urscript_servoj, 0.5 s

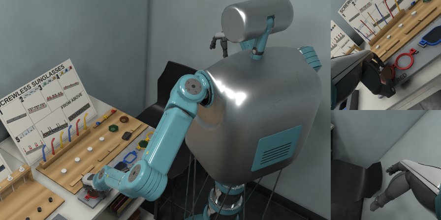R joints 35 10 -12 119 9 -112 16, 485 -201 309, 0 0 -100, 100 0 0, 96, tips 15 -12 123, 21 106 124, 4 106 125. L joints -58 44 18 103 8 -20 62, 170 529 16, 2 -3 -100, -87 -50 -1, 27, tips 15 -18 106, 16 -76 107, 6 -44 67. Torso joints 425. Base. Camera -757 772 1264, 66 -38 -65, -45 -89 7
servoj([0.6046, 0.1706, -0.2029, 2.0796, 0.1589, -1.9489, 0.2788]) # right
rq_move(0) # right
set_thumb([0.015, -0.012, 0.123]) # right
set_index([0.021, 0.106, 0.124]) # right
set_middle([0.004, 0.106, 0.125]) # right
servoj([-1.0181, 0.7671, 0.3189, 1.7956, 0.1402, -0.3555, 1.0738]) # left
rq_move(182) # left
set_thumb([0.015, -0.018, 0.106]) # left
set_index([0.016, -0.076, 0.107]) # left
set_middle([0.006, -0.044, 0.067]) # left
set_torso([0.425])
set_base([0.000, 0.000, 0.0000])

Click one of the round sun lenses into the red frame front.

servoj([-1.0162, 0.7656, 0.3172, 1.7935, 0.1388, -0.3547, 1.0732]) # left
rq_move(170) # left
set_thumb([0.015, -0.015, 0.107]) # left
set_index([0.016, -0.079, 0.108]) # left
set_middle([0.006, -0.044, 0.071]) # left
set_base([0.000, 0.000, -0.0003])
